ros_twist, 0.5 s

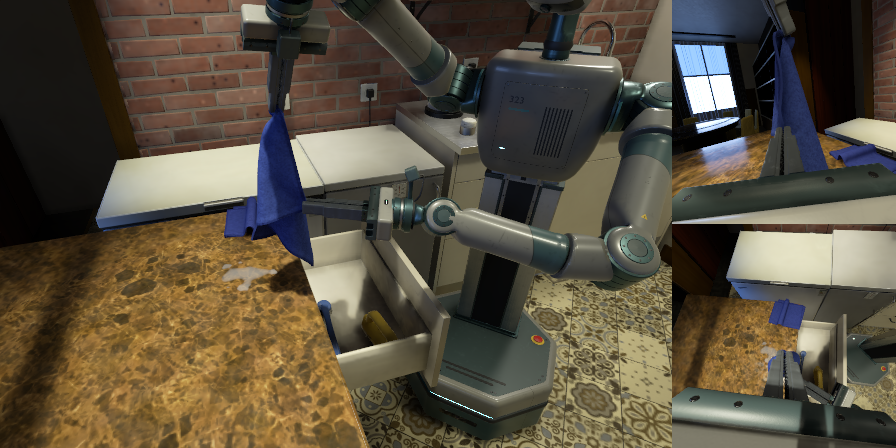R 653 -417 641, -22 -38 -90, -70 70 -12, 4. L 662 -353 448, 36 -93 3, -93 -36 0, 2. Camera 1246 28 859, -73 -40 -55, -47 88 -1

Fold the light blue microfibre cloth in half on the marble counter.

right_twist: {linear: {x: 0.022, y: -0.015, z: 0.007}, angular: {x: 0.00, y: 0.00, z: 0.22}}
right_gripper: {position: 0.000}
left_twist: {linear: {x: -0.002, y: 0.003, z: 0.013}, angular: {x: 0.10, y: 0.07, z: 0.05}}
left_gripper: {position: 0.000}
